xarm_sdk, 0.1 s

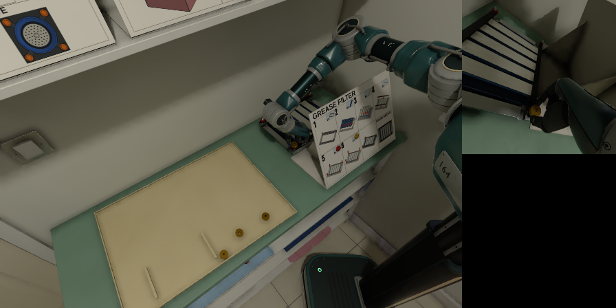R 303 -411 911, 0 0 -100, -93 -37 0, 11, tips 14 29 125, 16 65 126, 6 45 70, -10 41 62, -21 41 56. Base. Camera 479 274 1649, 8 -65 -76, -100 -5 -7
arm.set_servo_cartesian([303.4, -410.7, 910.6, 179.8, 0.2, -68.4])
arm.set_gripper_position(99)
arm.move_thumb(13.5, 28.6, 125.4)
arm.move_index(16.0, 64.9, 125.8)
arm.move_middle(6.2, 44.7, 69.7)
arm.move_ring(-10.1, 40.8, 61.8)
arm.move_little(-21.1, 41.0, 55.8)
base.move(0.0, 0.0, 0.0)

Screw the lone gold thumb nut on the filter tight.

arm.set_servo_cartesian([303.5, -411.6, 910.5, 179.9, 0.2, -68.5])
arm.set_gripper_position(129)
arm.move_thumb(15.5, 25.6, 125.4)
arm.move_index(14.1, 69.9, 125.8)
arm.move_middle(6.2, 44.7, 68.9)
arm.move_ring(-10.2, 40.7, 61.8)
arm.move_little(-20.8, 41.1, 55.8)
base.move(0.0, -0.1, 0.0)
